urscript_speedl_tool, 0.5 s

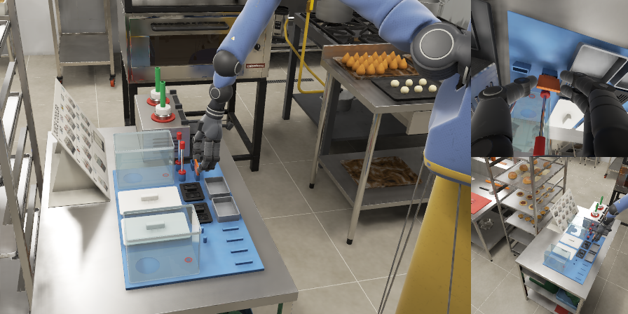R -65 925 1508, -22 97 -8, 44 2 -90, 43, tips 0 -34 176, 15 29 178, -15 33 178. Base. Camera 1000, 3 51 86, 100 -6 0

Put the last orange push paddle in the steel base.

speedl(in_tool([-0.010, -0.002, -0.040, 0.00, 0.00, 0.00]), a=5)
rq_move(216)
set_thumb([0.000, 0.017, -0.004])
set_index([0.000, -0.007, -0.001])
set_middle([0.000, -0.012, -0.004])
set_base([0.000, 0.000, 0.000])
